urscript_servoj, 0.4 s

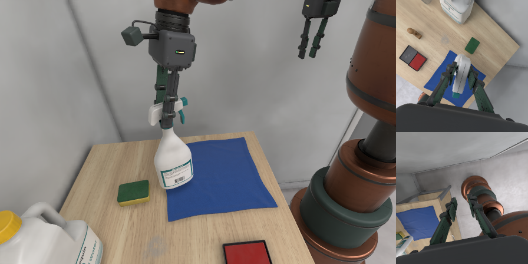R joints 126 36 -127 143 84 -34 159, 333 -58 1198, 0 -1 -100, -64 -77 0, 32. L joints 95 -3 119 121 105 68 146, 453 562 1200, 9 24 -97, 94 -35 0, 32. Torso joints 673. Camera 122 797 1459, 54 -57 -62, -75 -65 -5
servoj([2.2063, 0.6354, -2.2165, 2.5024, 1.4717, -0.5998, 2.7771]) # right
rq_move(197) # right
servoj([1.6642, -0.0458, 2.0849, 2.1165, 1.8377, 1.1878, 2.5404]) # left
rq_move(196) # left
set_torso([0.673])

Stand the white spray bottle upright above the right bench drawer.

servoj([2.2021, 0.6431, -2.2227, 2.5020, 1.4678, -0.5976, 2.7694]) # right
servoj([1.6561, 0.0028, 2.0635, 1.9621, 1.7888, 1.1834, 2.5682]) # left
rq_move(255) # left
